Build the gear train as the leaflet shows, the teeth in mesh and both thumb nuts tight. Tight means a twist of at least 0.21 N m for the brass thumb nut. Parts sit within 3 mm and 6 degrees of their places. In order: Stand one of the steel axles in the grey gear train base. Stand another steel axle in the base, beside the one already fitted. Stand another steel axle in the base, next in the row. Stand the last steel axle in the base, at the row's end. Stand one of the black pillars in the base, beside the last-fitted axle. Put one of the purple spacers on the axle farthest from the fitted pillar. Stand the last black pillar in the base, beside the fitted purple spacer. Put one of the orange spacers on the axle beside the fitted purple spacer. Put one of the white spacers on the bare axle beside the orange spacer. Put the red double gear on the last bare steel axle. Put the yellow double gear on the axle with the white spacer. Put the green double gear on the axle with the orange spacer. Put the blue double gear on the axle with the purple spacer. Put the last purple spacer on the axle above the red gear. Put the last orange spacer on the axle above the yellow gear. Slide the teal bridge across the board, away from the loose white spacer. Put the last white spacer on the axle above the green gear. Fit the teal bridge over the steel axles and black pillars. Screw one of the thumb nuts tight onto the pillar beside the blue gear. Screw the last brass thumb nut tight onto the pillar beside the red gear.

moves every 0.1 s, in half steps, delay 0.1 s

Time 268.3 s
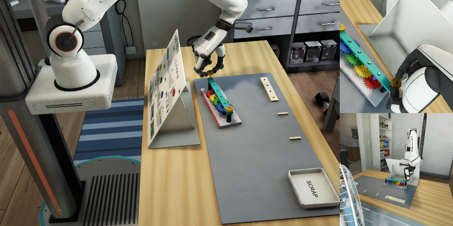C538 R526684545497600498414497449012t525543654i525588656m509564589r486561579l469560572e470568537

R498508496499498501500
R499510499
R497508500
R499508499
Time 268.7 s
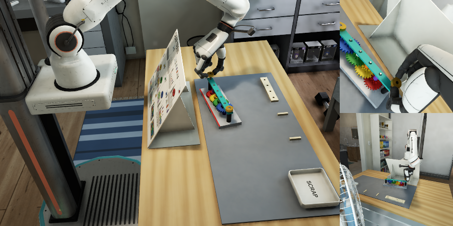C538 R526686545495600498415494448012t525543654i525588656m509564589r486561579l469560572e471570538

R499506499
R499508499
R499508499
R499508499
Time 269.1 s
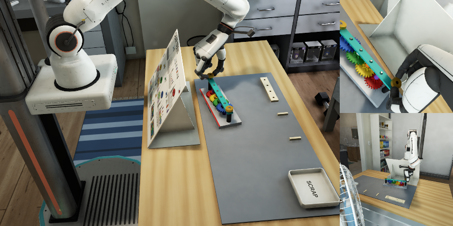C538 R526687545495600498415494448012t525542654i525588656m509564589r486561579l469560572e472571538

R497508497t500504499i500496498
R497508497t500501500i500499500
Rt500499500i500501500
R499504499t500498500i500501500
